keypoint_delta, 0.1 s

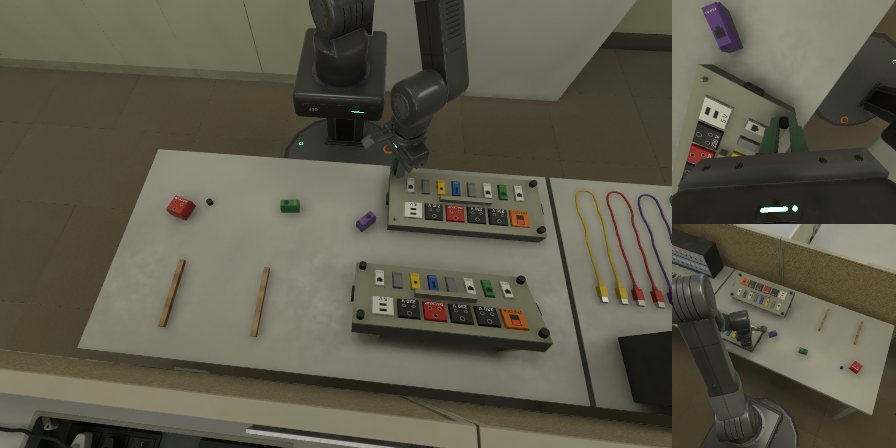R 136 651 442, 0 100 0, -48 0 88, 14. Base. Camera 1430, -2 91 42, 100 2 0

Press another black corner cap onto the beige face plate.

R500506500493499513506499489 B500500500
